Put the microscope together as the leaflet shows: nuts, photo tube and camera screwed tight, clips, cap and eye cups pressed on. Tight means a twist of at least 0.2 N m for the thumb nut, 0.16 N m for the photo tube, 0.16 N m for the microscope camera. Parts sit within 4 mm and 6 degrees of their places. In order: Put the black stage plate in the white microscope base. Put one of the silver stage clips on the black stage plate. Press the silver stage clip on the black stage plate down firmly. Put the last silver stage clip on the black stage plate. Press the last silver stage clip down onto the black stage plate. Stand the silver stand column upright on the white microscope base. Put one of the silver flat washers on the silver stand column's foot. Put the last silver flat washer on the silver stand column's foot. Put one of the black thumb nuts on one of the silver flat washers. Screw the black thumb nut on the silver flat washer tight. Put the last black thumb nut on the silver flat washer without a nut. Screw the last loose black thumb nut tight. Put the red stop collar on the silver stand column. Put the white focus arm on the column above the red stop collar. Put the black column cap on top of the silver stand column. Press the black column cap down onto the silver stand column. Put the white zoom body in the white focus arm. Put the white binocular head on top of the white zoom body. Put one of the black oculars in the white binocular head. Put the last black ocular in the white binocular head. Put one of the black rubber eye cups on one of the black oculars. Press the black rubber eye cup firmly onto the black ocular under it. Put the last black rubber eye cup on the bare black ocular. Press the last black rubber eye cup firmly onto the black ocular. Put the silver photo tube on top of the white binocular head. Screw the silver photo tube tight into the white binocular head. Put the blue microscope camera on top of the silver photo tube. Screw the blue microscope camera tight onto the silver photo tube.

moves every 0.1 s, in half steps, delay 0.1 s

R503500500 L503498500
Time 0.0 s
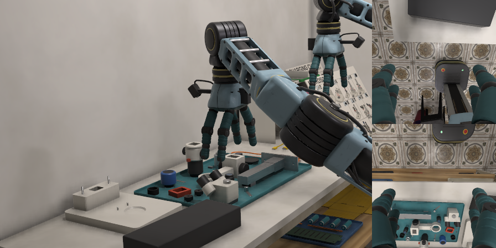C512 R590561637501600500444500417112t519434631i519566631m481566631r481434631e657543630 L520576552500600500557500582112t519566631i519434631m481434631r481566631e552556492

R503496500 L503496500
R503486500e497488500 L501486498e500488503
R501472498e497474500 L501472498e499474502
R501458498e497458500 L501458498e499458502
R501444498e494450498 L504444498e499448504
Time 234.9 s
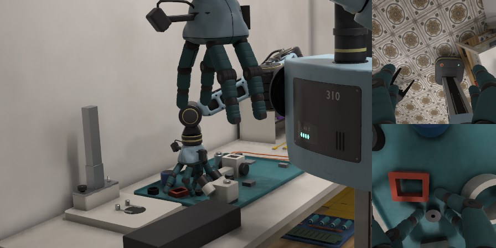C512 R501637673500600500575500566084t518408615i519508631m481524631r481476631e570550662 L509535443500600500454500589112t519566631i519434631m481434631r481566631e578514442

hold
Rm500493500r500507500
Rm500491500r500510500
Rm500491500r500509500
Rm500492499r500508499
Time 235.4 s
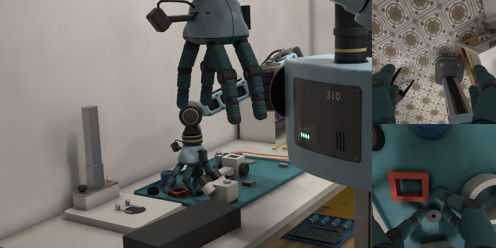C512 R502637673500600500575500566084t518408615i519508631m481520631r481480631e570550662 L509535443500600500454500589112t519566631i519434631m481434631r481566631e578514442

Rm500490499r500511498
R502500499m500489498r500512497
Rm500487497r500513496
Rm500485495r500515495
Rr500516494
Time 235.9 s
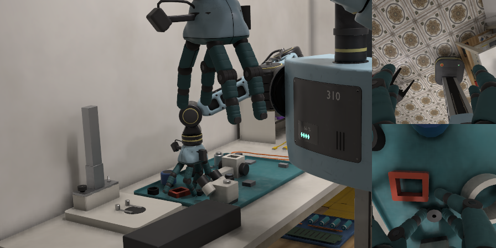C512 R501637672500600500575500566084t518408615i519508631m481519633r481482632e570550662 L509535443500600500454500589112t519566631i519434631m481434631r481566631e578514442

Rm500484494
hold
hold
R504478498e499478498
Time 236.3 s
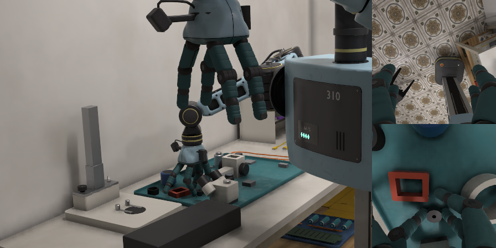C512 R501637672500600500575500566084t518408615i519508631m481518632r481482632e570550662 L509535443500600500454500589112t519566631i519434631m481434631r481566631e578514442

R504458498e504462496
R504442498e504458494
R504442498e510470493
R502460499
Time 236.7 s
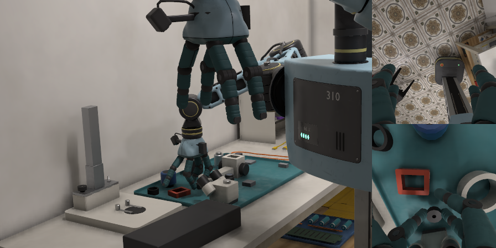C512 R502630672499600501575500566084t518408615i519508631m481518632r481482632e571546661 L509535443500600500454500589112t519566631i519434631m481434631r481566631e578514442

R502478499
hold
hold
hold
Rt500510508i500507500m500494498r500505498
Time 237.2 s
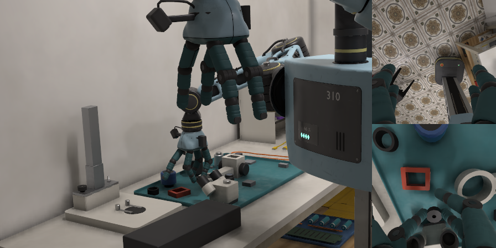C512 R502627672499600500575500566084t518408615i519508631m481518632r481482632e572544661 L509535443500600500454500589112t519566631i519434631m481434631r481566631e578514442

Rt500521514m500491496r500509497
Rt500522513m500488495r500512495
Rt500524511m500485495r500516495
Rt500530509m500485494
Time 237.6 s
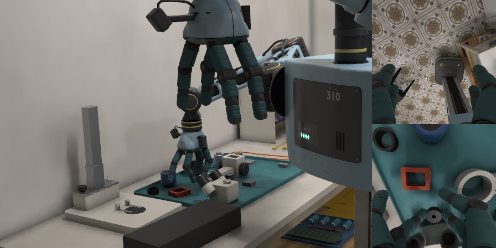C512 R502627672500600500575500566070t518429628i519515631m481518632r481482632e572544661 L509535443500600500454500589112t519566631i519434631m481434631r481566631e578514442

Rt500530506r500515494
Rt500531502r500515494
Rt500527498
Rt500522496
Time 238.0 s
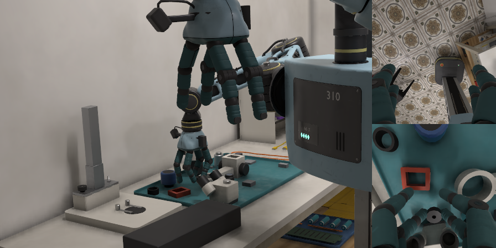C512 R502627672500600500575500566033t518466636i519515631m481518632r481482632e572544661 L509535443500600500454500589112t519566631i519434631m481434631r481566631e578514442

Rt500515496
hold
hold
R487488497500484500500
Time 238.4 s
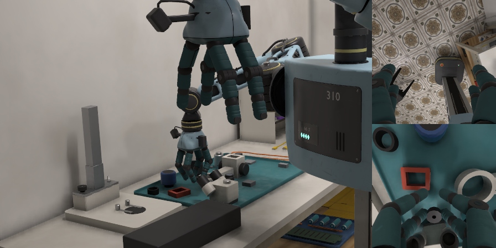C512 R502627672500600500575500566015t518484631i519515631m481518632r481483632e572544661 L509535443500600500454500589112t519566631i519434631m481434631r481566631e578514442

R473480496500464500500
R458476492500436500500
R451478491500414500500
R451480491500398500500e463508512
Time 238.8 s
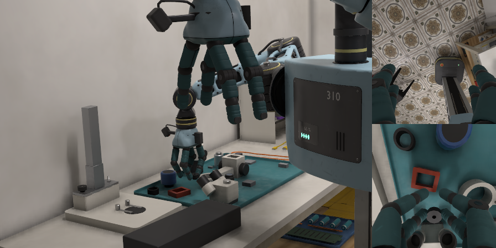C512 R497624671500600500558500582014t518485631i519515631m481518632r481483632e569544662 L509535443500600500454500589112t519566631i519434631m481434631r481566631e578514442

R453482492500392500500e465512511
R456486493501388502500e462516510
R459488494501388502500
R459488494501388502500
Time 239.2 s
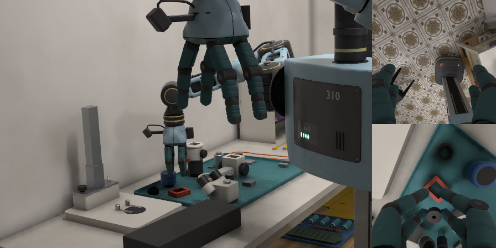C512 R488621670500600500499500600014t518485631i519515631m481518632r481483632e562545663 L509535443500600500454500589112t519566631i519434631m481434631r481566631e578514442

R461488493500388500500
R465488493500388500500
R468488494500388500500e470508504
R466490495501388502500e470514504
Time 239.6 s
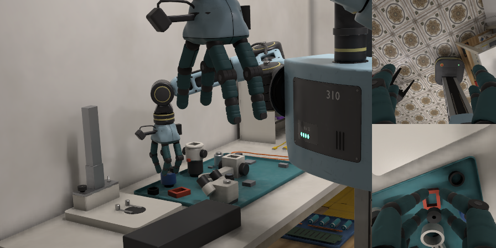C512 R481620669500600500439500579014t518485631i519515631m481518632r481483632e556546665 L509535443500600500454500589112t519566631i519434631m481434631r481566631e578514442

R466490495501386502500
R464490496500386500500
R464490496500388500500
R466490495500388500500
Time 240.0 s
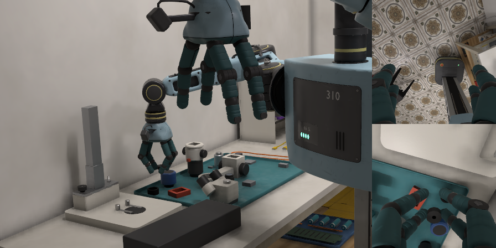C512 R475618669500600500403500526014t518485631i519515631m481518632r481483632e551548665 L509535443500600500454500589112t519566631i519434631m481434631r481566631e578514442

R468490494500388500500e469510500
R468490494500386500500e466510499
R465490493501386502500e462514499
R462490492501388502500
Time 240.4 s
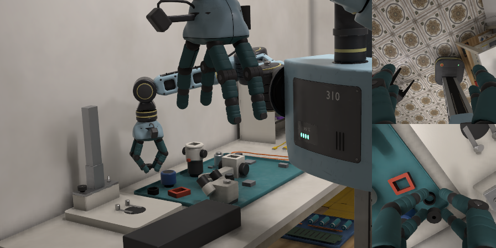C512 R469617668501600499408500462014t518485631i519515631m481517632r481483632e546549665 L509535443500600500454500589112t519566631i519434631m481434631r481566631e578514442

R461490493501388502500
R461490493500388500500
R460490491500386500500
R457490490500386500500
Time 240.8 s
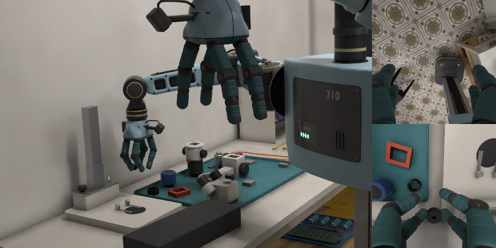C512 R462616666501600499450500414014t518485631i519515631m481517631r481483632e539550665 L509535443500600500454500589112t519566631i519434631m481434631r481566631e578514442

R454492489501388502500
R450492489501392502500
R447492488501400502500
R445496485501426502500
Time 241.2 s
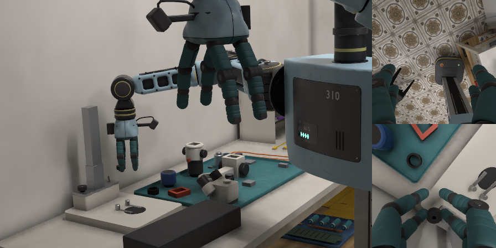C512 R454615665501600500512500401014t518485631i519515631m481517631r481483632e532550663 L509535443500600500454500589112t519566631i519434631m481434631r481566631e578514442

R447500484501454502500
R464502487501478502500
R482500491
hold
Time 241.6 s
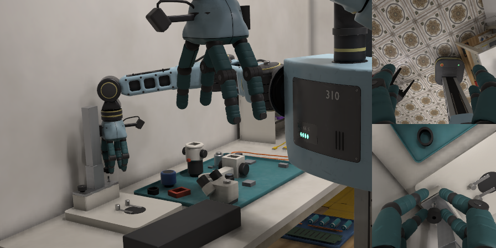C512 R446615663501600500538499408014t518485631i519515631m481517631r481483632e523552660 L509535443500600500454500589112t519566631i519434631m481434631r481566631e578514442

hold
hold
hold
R503506501
R504512503502500499500
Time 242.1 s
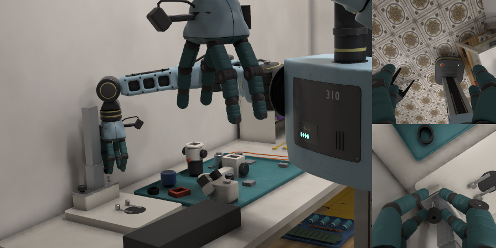C512 R446615662500600500538500408014t518485631i519515631m481517631r481483632e522552660 L509535443500600500454500589112t519566631i519434631m481434631r481566631e578514442

hold
hold
hold
hold
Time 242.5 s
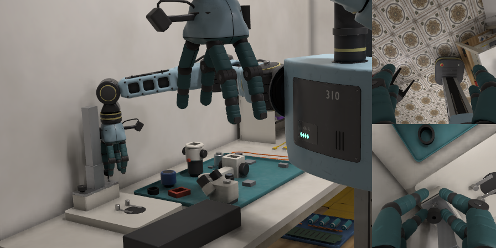C512 R446616663501600501539500408014t518485631i519515631m481517631r481483632e522552660 L509535443500600500454500589112t519566631i519434631m481434631r481566631e578514442

R504500500
R504502500499500503500
R504508500
R502510499
R502508499
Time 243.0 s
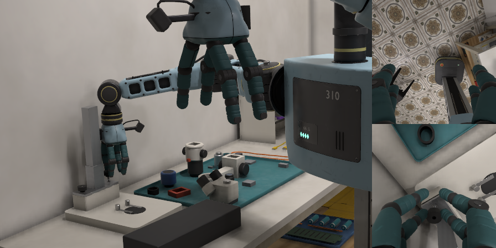C512 R446617663500600500539500408014t518485631i519515631m481517631r481483632e522552660 L509535443500600500454500589112t519566631i519434631m481434631r481566631e578514442

R502504499
hold
hold
hold
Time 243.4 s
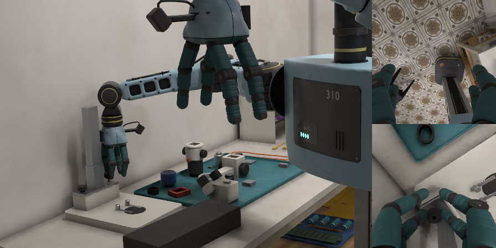C512 R446618663500600500539500408014t518485631i519515631m481517631r481483632e522552660 L509535443500600500454500589112t519566631i519434631m481434631r481566631e578514442

R502502499496498506500t500503499i500497499m500496498r500505498
R502506499494498514500t500506498i500492497m500490497r500510496
R504508498492500520500t500508497i500489496m500487495r500514495e534504514
R504508498492502520500m500486495
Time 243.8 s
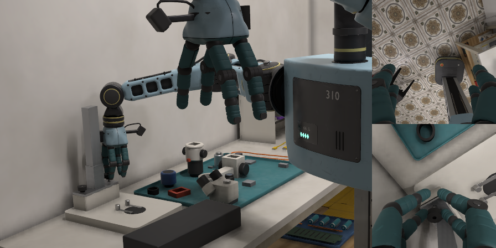C512 R446619663496600498539500408006t518489630i519511629m481518631r481483631e524552661 L509535443500600500454500589112t519566631i519434631m481434631r481566631e578514442

R504506498494508514500t500496502i500505503m500495500r500503500
R503504496497518508500i500508503r500504499
R503500492500536504500i500507503m500493499r500505499
R504500489499550503500
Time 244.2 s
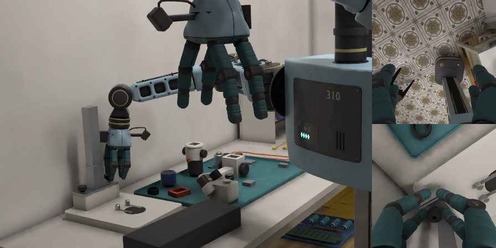C512 R446620663488599496533501406009t518487631i519512631m481519632r481482632e529552662 L510535443500600500454500589112t519566631i519434631m481434631r481566631e578514442

R503500492498544501500t500499500m500491498r500507499
hold
R499500498m500490497r500508498
Rm500489497r500509497
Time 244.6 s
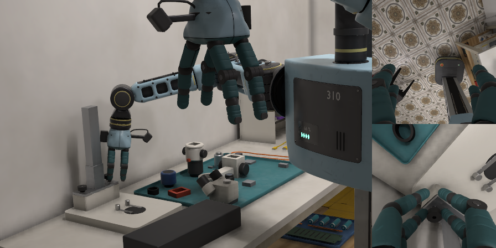C512 R447620661486599498512500401012t518486631i519514631m481518633r481483632e530552663 L510535443500600500454500589112t519566631i519434631m481434631r481566631e578514442

hold
Rm500488496r500510497
R498500501502498499500t500490500i500510500m500498497r500499497
R496502502502494499500m500499497r500498497
R495502507502470499500m500500497r500497497
